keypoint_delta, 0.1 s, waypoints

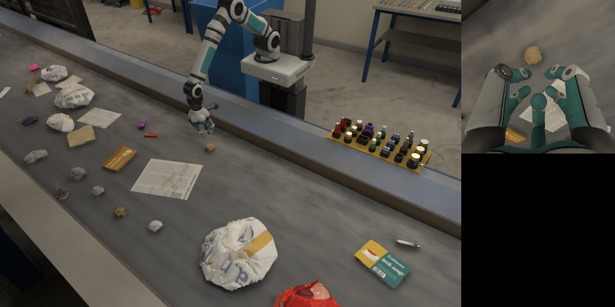R -233 1041 1354, 4 100 1, -52 3 -85, 34, tips 0 -32 147, 30 -10 146, 13 18 147, 13 -17 93, -21 -7 146. Base. Camera 1189, -6 66 75, 100 8 0

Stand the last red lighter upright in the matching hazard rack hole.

R416515532507500490497500509t500500500i500500500m500500500r500500500l500500500 B500499500
